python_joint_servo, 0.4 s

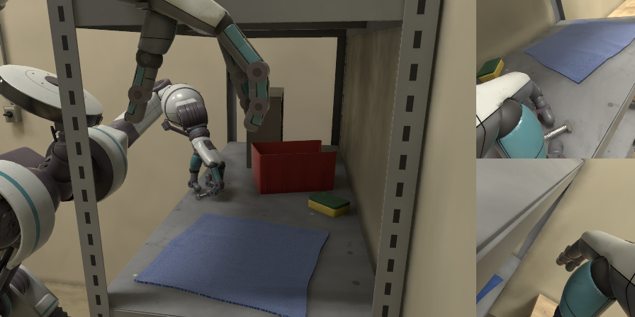R joints 27 127 37 90 117 -80 22, 621 -430 357, 0 0 -100, 100 0 0, 119, tips 21 -14 152, 30 130 154, 6 130 155. L joints 15 108 37 144 104 -49 39, 462 165 9, -12 -19 -97, -86 52 0, 15, tips 24 -33 133, 26 -83 135, 8 -54 93. Torso joints 370. Camera 752 -858 431, -17 94 -28, 98 18 -1
right.servo_j([0.480, 2.209, 0.644, 1.579, 2.040, -1.400, 0.379])
right.gripper.move(0.119)
right.move_thumb(0.021, -0.014, 0.152)
right.move_index(0.030, 0.130, 0.154)
right.move_middle(0.006, 0.130, 0.155)
left.servo_j([0.264, 1.892, 0.642, 2.513, 1.818, -0.857, 0.687])
left.gripper.move(0.015)
left.move_thumb(0.024, -0.033, 0.133)
left.move_index(0.026, -0.083, 0.135)
left.move_middle(0.008, -0.054, 0.093)
torso.move(0.370)

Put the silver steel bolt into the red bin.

left.servo_j([0.259, 1.892, 0.638, 2.512, 1.811, -0.852, 0.687])
left.gripper.move(0.016)
left.move_index(0.025, -0.083, 0.134)
